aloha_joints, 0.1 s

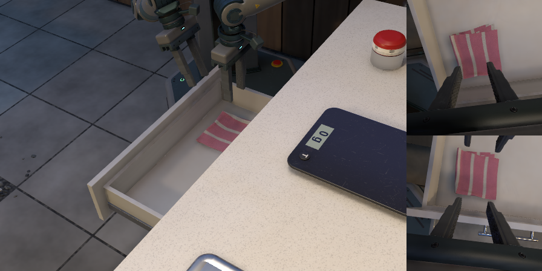R joints -4 6 -5 132 19 -107 150, 439 -176 175, 30 25 -92, 71 -71 4, 50. L joints 73 4 -103 85 75 -75 -50, 531 -85 177, -2 -1 -100, 70 -71 -1, 50. Torso joints 627. Camera 1648 -268 1076, -73 5 -68, 16 98 -9
[1.272, 0.069, -1.794, 1.492, 1.304, -1.309, -0.873, 0.39, -0.066, 0.111, -0.081, 2.296, 0.337, -1.860, 2.610, 0.39, 0.627]

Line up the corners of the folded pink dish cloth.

[1.272, 0.069, -1.794, 1.492, 1.303, -1.308, -0.874, 0.39, -0.066, 0.110, -0.082, 2.273, 0.335, -1.838, 2.602, 0.36, 0.627]
